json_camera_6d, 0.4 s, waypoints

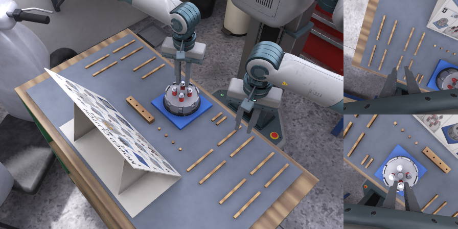R 38 -113 1072, 1 59 80, -96 -23 18, 20. L 208 35 902, 1 59 81, -95 -25 19, 24. Camera 909, -1 -59 -81
{"right": {"position": [0.038, -0.113, 1.072], "rotation": [-0.290, 0.772, -0.566, -0.957, -0.229, 0.179], "gripper": 0.020}, "left": {"position": [0.208, 0.035, 0.902], "rotation": [-0.316, 0.765, -0.561, -0.949, -0.251, 0.192], "gripper": 0.024}}

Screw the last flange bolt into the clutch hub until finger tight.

{"right": {"position": [0.038, -0.114, 1.072], "rotation": [0.103, 0.802, -0.589, -0.995, 0.088, -0.054], "gripper": 0.005}, "left": {"position": [0.209, 0.035, 0.902], "rotation": [-0.316, 0.765, -0.561, -0.949, -0.251, 0.192], "gripper": 0.024}}
